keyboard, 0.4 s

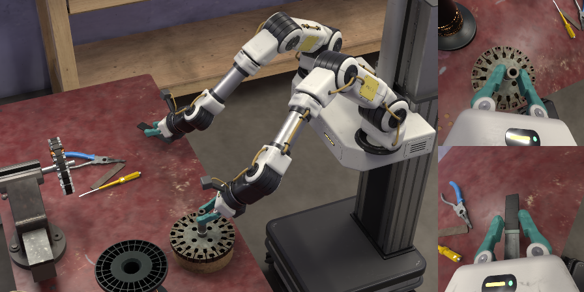R -202 1292 1660, -71 56 43, 52 0 85, 25. L -47 1219 1233, -70 70 11, 15 -1 99, 18. Camera 1347, -1 63 77, 100 1 0

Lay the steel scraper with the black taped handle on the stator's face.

R> d2 r2 s7 q1 x6 L> x18
